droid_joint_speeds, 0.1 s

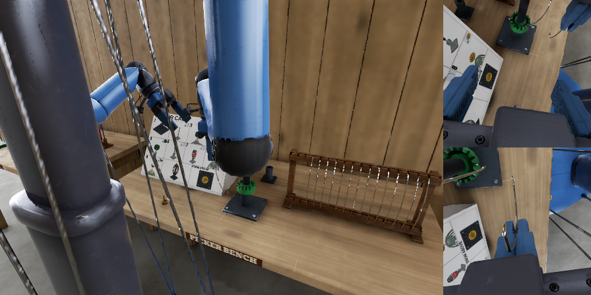R joints -35 -18 126 0 -108 122, 274 -80 989, 0 0 -100, -100 -5 0, 5. L joints 4 -14 125 44 -104 -75, 353 83 1057, 6 -67 -74, -100 -9 0, 94. Torso joints 841. Base. Camera -332 -381 1309, 84 38 -40, 40 -92 -3

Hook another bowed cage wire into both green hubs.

[-0.05, 0.44, -0.38, -0.02, -0.08, 0.71, 1.00, 0.00, 0.00, 0.00, 0.00, 0.00, 0.00, 0.00, 0.000, 0.000, 0.000, 0.00]
